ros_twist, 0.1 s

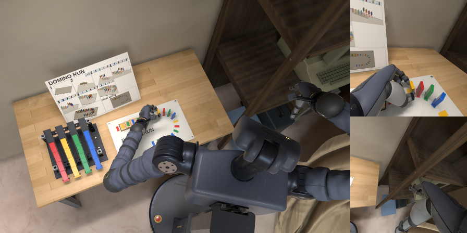R 349 -176 586, 0 0 -100, 100 0 0, 96, tips 15 -12 123, 21 106 124, 4 106 125, -13 107 122, -28 104 102. L 436 328 34, 40 -60 -69, -84 -55 -1, 10, tips 16 -29 124, 16 -64 125, 7 -45 63, -10 -43 56, -22 -42 51. Base. Camera -185 245 1470, 39 -1 -92, 19 -98 9

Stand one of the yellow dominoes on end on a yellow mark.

right_twist: {linear: {x: 0.000, y: 0.000, z: 0.000}, angular: {x: 0.00, y: 0.00, z: 0.00}}
right_gripper: {position: 0.096}
right_thumb: {thumb_x: 0.000, thumb_y: 0.000, thumb_z: 0.000}
right_index: {index_x: 0.000, index_y: 0.000, index_z: 0.000}
right_middle: {middle_x: 0.000, middle_y: 0.000, middle_z: 0.000}
right_ring: {ring_x: 0.000, ring_y: 0.000, ring_z: 0.000}
right_little: {little_x: 0.000, little_y: 0.000, little_z: 0.000}
left_twist: {linear: {x: 0.001, y: -0.005, z: 0.033}, angular: {x: 0.22, y: 0.14, z: -0.09}}
left_gripper: {position: 0.000}
left_thumb: {thumb_x: 0.000, thumb_y: 0.000, thumb_z: 0.000}
left_index: {index_x: 0.000, index_y: 0.000, index_z: 0.000}
left_middle: {middle_x: 0.000, middle_y: 0.000, middle_z: 0.000}
left_ring: {ring_x: 0.000, ring_y: 0.000, ring_z: 0.000}
left_little: {little_x: 0.000, little_y: 0.000, little_z: 0.000}
cmd_vel: {linear: {x: 0.000, y: 0.000}, angular: {z: 0.00}}
